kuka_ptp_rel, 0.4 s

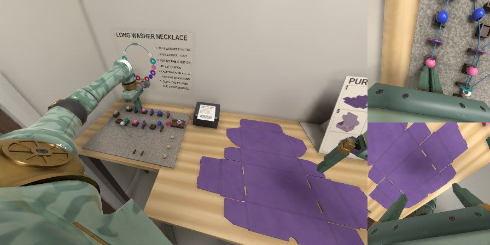R joints 116 39 -94 105 -113 113 -151, 468 -162 175, 0 0 -100, 0 -100 0, 110. L joints 47 66 -20 65 113 -121 -38, 462 600 27, 6 -12 -99, -91 -42 0, 4. Torso joints 299. Base. Head 38 42. Camera 147 52 453, 58 46 -67, 62 -79 0

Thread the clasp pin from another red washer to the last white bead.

L: PTP_REL {A1 0.77, A2 0.10, A3 -1.16, A4 1.06, A5 -1.18, A6 -0.95, A7 1.60}
L: GRIP(0.4)
